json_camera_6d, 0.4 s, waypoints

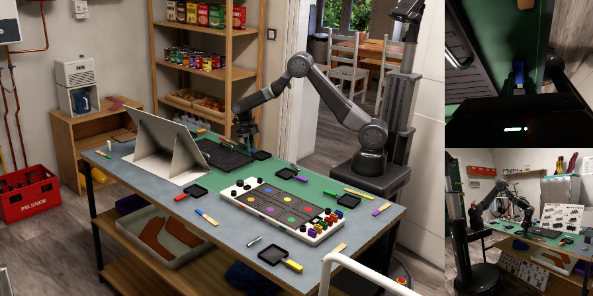R 141 6 2113, 17 96 23, 73 -28 63, 19. Base. Camera 875, 1 -92 -40
{"arm": {"position": [0.141, 0.006, 2.113], "rotation": [-0.664, -0.059, 0.746, 0.729, -0.276, 0.627], "gripper": 0.019}, "base": [0.000, 0.000, 0.000]}

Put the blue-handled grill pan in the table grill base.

{"arm": {"position": [0.149, -0.021, 2.076], "rotation": [-0.663, -0.052, 0.747, 0.729, -0.271, 0.629], "gripper": 0.000}, "base": [0.000, 0.000, 0.000]}
